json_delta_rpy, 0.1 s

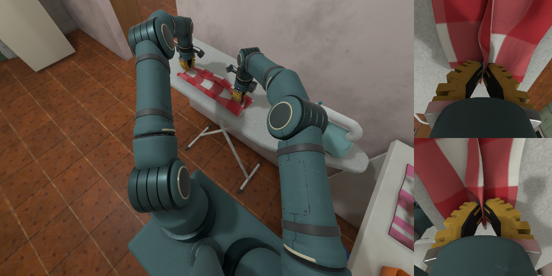R 567 277 912, 0 0 -100, 100 0 0, 3. L 562 602 911, 0 0 -100, -100 0 0, 1. Camera 59 42 1494, 37 31 -88, 65 -76 0

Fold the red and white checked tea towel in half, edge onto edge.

{"right": {"position": {"x": 0.1, "y": 0.0, "z": 0.0}, "rotation": {"roll": 0.1, "pitch": 0.3, "yaw": -0.2}, "grip": 0.50}, "left": {"position": {"x": 0.1, "y": 0.0, "z": 0.0}, "rotation": {"roll": 0.2, "pitch": 0.2, "yaw": 0.0}, "grip": 0.47}}
